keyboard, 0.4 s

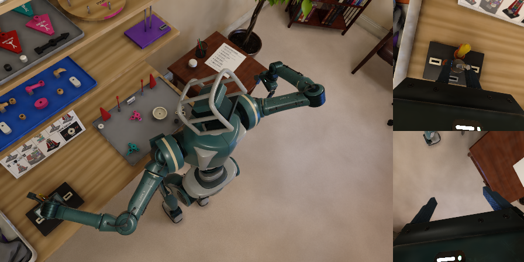R 583 1327 980, 0 100 0, -40 0 92, 110. L -478 1410 315, -37 87 33, 66 0 75, 31. Base. Camera 1553, 13 88 46, 99 -15 0

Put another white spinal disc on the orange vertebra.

L> f1 z15
